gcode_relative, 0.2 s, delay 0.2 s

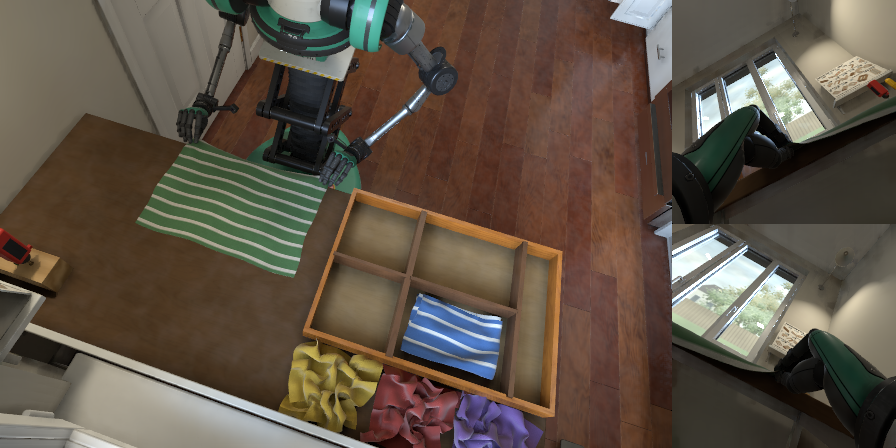R 366 -241 742, 94 26 -22, 21 5 98, 0, tips 14 39 124, 21 48 125, 3 46 125, -13 47 122, -28 49 109. L 368 181 740, 94 -26 -22, -22 5 -97, 0, tips 14 -38 125, 19 -51 126, 4 -51 126, -12 -47 122, -28 -49 109. Base. Camera 1046 359 1764, -47 -8 -88, -30 95 7

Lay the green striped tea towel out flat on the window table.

T1 G91 G1 X11.5 Y0.5 Z20.4 A-0.2 B4.0 C0.0 S0.4
T2 G91 G1 X12.4 Y1.0 Z20.4 A-0.3 B4.0 C0.0 S0.0
T2 M100 (thumb) 0.0 -2.2 -1.5
T2 M100 (index) -0.2 1.3 -0.4
T2 M100 (middle) 0.1 1.0 -0.2
